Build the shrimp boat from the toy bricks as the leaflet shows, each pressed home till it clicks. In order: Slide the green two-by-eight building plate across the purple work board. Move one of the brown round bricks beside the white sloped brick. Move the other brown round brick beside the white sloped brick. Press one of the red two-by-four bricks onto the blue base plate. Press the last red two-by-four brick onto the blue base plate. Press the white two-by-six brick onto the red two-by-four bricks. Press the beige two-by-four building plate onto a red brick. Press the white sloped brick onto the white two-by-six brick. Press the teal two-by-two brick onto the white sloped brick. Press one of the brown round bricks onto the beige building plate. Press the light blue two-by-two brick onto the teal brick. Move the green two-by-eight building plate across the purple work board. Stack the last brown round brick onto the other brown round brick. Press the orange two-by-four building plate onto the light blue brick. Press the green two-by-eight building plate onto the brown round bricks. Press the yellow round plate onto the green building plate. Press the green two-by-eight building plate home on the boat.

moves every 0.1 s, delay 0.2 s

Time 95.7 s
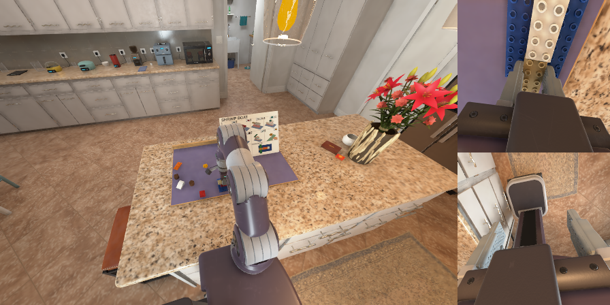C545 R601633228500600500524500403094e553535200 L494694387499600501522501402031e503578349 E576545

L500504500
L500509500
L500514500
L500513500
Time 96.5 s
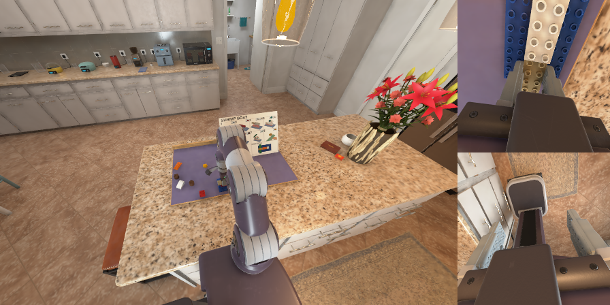C545 R601634228500600500524500403094e552535202 L493696388500600501522501402031e502580352 E576545

hold
hold
L500500500
hold
hold
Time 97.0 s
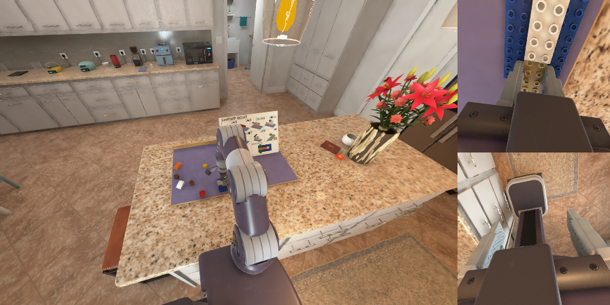C545 R601633228500600500524500403094e552535201 L493696387500600501522501402031e502580351 E576545

hold
L500499499
hold
hold
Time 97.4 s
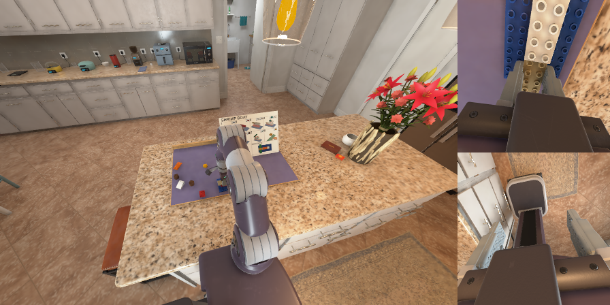C545 R601633228500600500524500403094e552535200 L493696386500600500522500402031e502580350 E576545

hold
L500499499500500500514
L500499499500500500505
hold
hold
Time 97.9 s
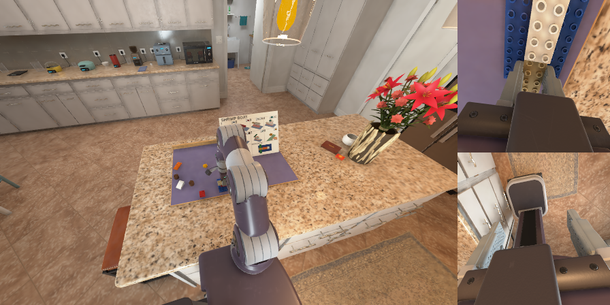C545 R601633228500600500524500403094e552535200 L493696386500600500522500402031e502579349 E576545

hold
L501496499
L501491500
L497479500500498500504
L490466499500495500500
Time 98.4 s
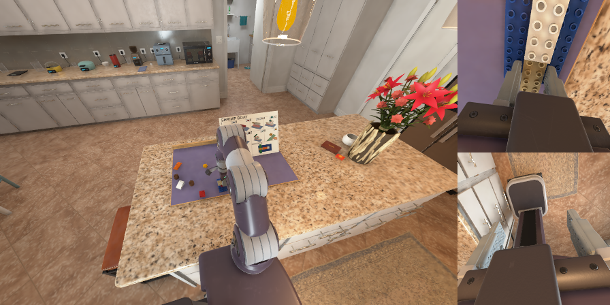C545 R601633227500600500524500403094e552535200 L494695386500600500522500402036e502579349 E576545

L478467498500490500500
L464480497500484500503
L454493498500480500500
L449500499499477500503
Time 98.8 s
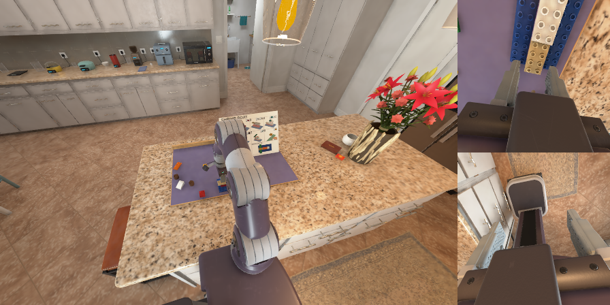C545 R601633227500600500524500403094e552535200 L489684386500600501529501404040e501571345 E576545

L448502499499476500500
L449501497500476500503
L450501496500475501500
L451502495500475501503
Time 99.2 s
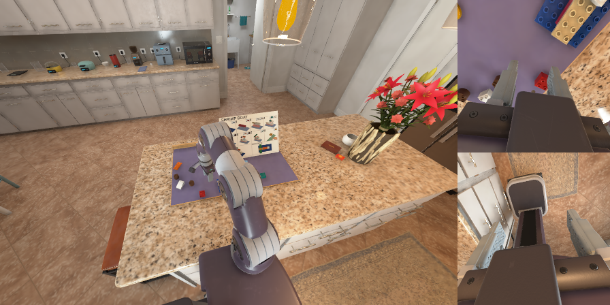C545 R601633228500600500524500403094e553535200 L469683386500600500558499419046e489575343 E576545

L450502496500476501500
L451501496500477501500
L453502497500480501500
L456504497501484501500
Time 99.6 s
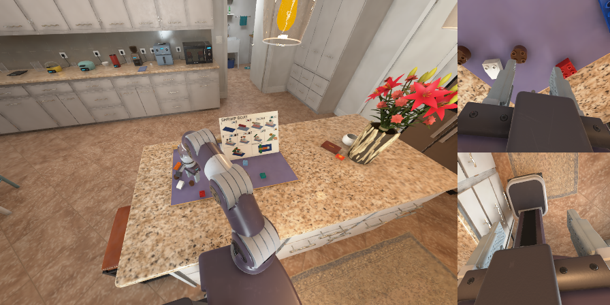C545 R601633227500600500524500403094e552535200 L447684385501600500583499444052e478581342 E576545

L464506497501489501500
L477508498
L489508499500498501500
L497507500
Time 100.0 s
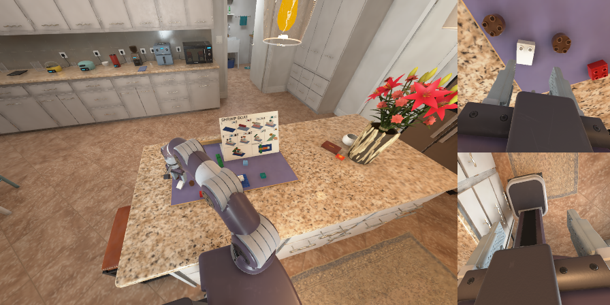C545 R601633227500600500524500403094e553535200 L429685384501600500594499466052e468590340 E576545

L501504500
hold
hold
hold
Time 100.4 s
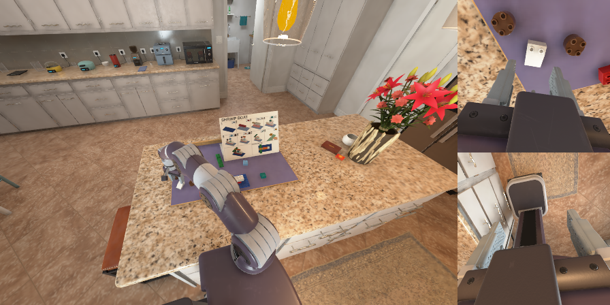C545 R601633227500600500524500403094e553535200 L426688384500600500594500467052e466595341 E576545

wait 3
L502498500
hold
hold
L501500499500500500497
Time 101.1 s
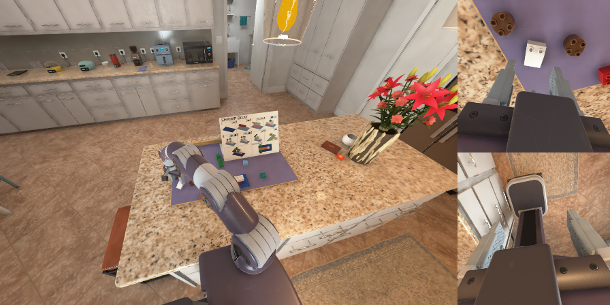C545 R601633227500600500524500403094e553535200 L426688384500600500594500467052e467594341 E576545

L501505499
L501510499500500500496
L501517500
L501521501
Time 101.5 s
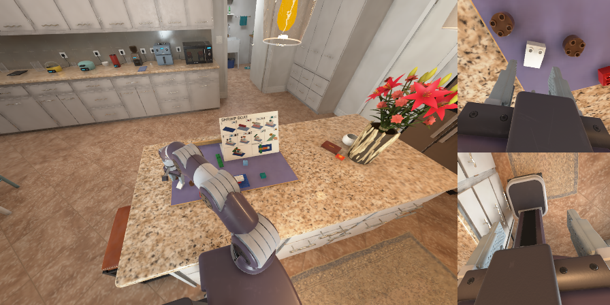C545 R601633227500600500524500403094e553535200 L426689384500600500594500467049e466595341 E576545

L501518501
L501513501
L501507500
L502503499500500500460
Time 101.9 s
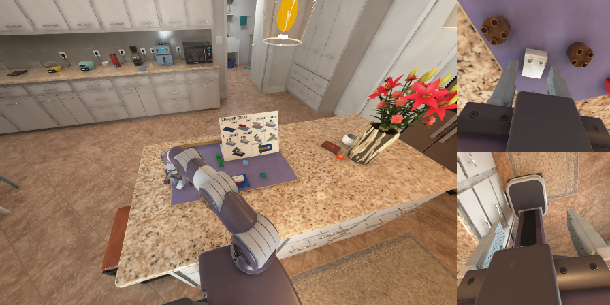C545 R601633227500600500524500403094e553535200 L426697385500600500594500467046e466602342 E576545

L502500499500500500460
L501499499501500500469
hold
L501498499
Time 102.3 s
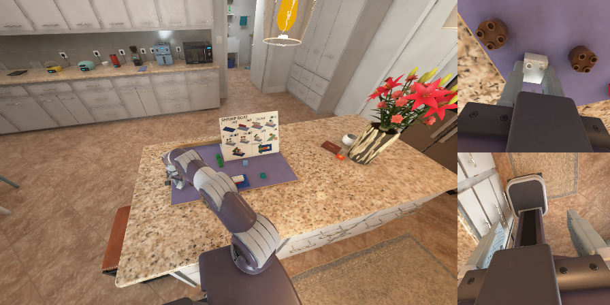C545 R601633227500600500524500403094e553535200 L427700385500600500594499467031e466604343 E576545

L502491500500499500500
L504483500500496500500
L511472500500489500500
L519465500499482500500
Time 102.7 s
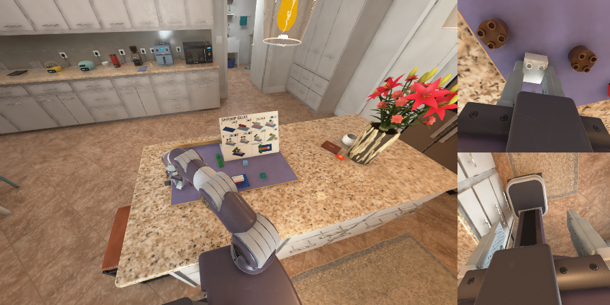C545 R601633227500600500524500403094e553535200 L427699385500600500595500467031e466602342 E576545

L530467502499477500500
L540475503500474500500
L545485502500471499500
L546491502499470499500
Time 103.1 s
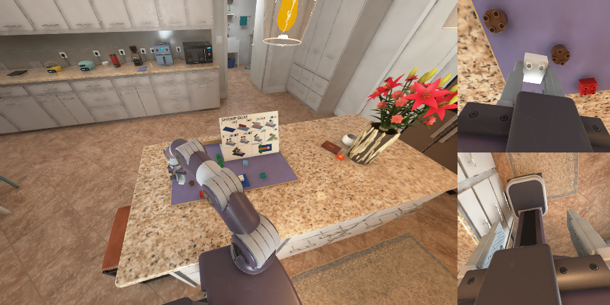C545 R601633227500600500524500403094e553535200 L432688386500600500599500486031e471589342 E576545

L545495503499469499500
L544496504500468499500
L543497503500468499500
L542497502500468499500
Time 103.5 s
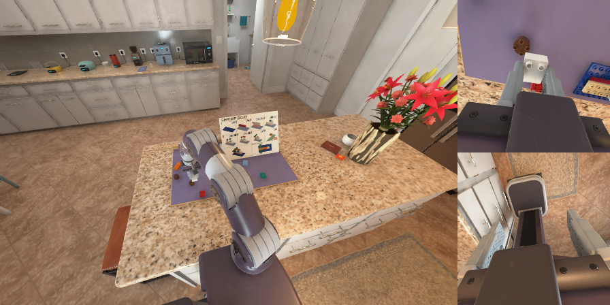C545 R601633227500600500524500403094e552535200 L452682387499600500594501534031e481579343 E576545

L544497501500468499500
L546496502500468499500
L545496502500468499500
L543497503500468499500
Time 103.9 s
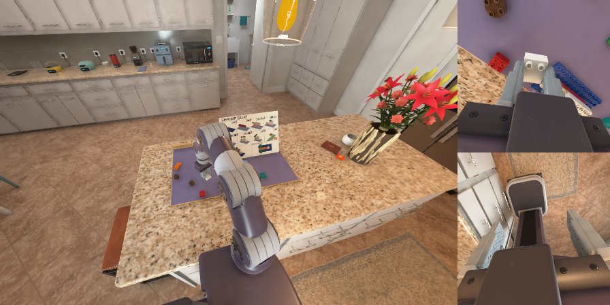C545 R601633227500600500524500403094e552535200 L468681389500600500573500569031e491574344 E576545

L544498503500469499500
L545497503500470500500
L548496503500471500500
L549495502500473499500
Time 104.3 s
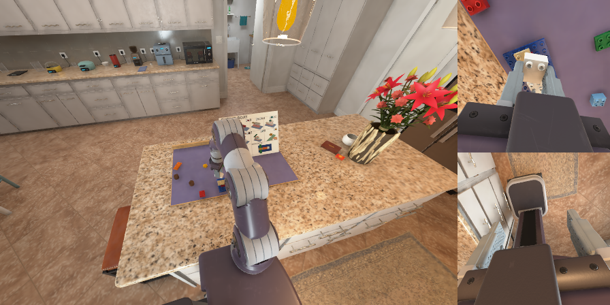C545 R601633227500600500524500403094e552535200 L486680390500600500533500594031e501571345 E576545

L545498502500477499500
L538501502500481499500
L527505502501488499500
L517507501501495499500
